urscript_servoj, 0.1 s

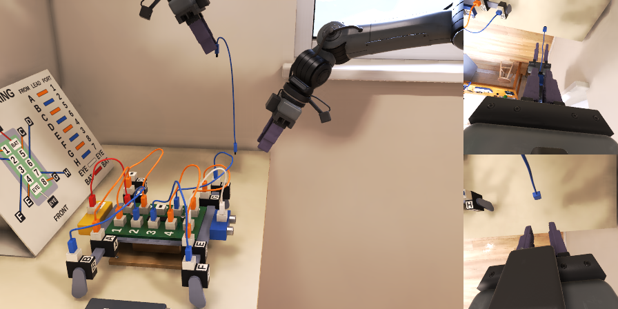R joints 48 17 -84 86 -52 -20 44, 376 89 110, -4 49 -87, 100 10 1, 32. L joints 87 74 -94 128 -60 12 56, 369 218 340, 0 -50 -87, 100 1 0, 13. Torso joints 607. Base. Camera -649 40 504, 92 12 -38, 13 -99 0
servoj([0.8415, 0.2971, -1.4634, 1.5006, -0.9063, -0.3471, 0.7618]) # right
rq_move(169) # right
servoj([1.5123, 1.2839, -1.6422, 2.2304, -1.0548, 0.2085, 0.9753]) # left
rq_move(220) # left
set_torso([0.607])
set_base([0.000, 0.000, 0.0000])

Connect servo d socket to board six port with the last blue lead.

servoj([0.8673, 0.2375, -1.4932, 1.4240, -0.9034, -0.3052, 0.7118]) # right
servoj([1.5071, 1.2835, -1.6458, 2.2279, -1.0493, 0.2043, 0.9705]) # left
rq_move(255) # left
set_torso([0.610])
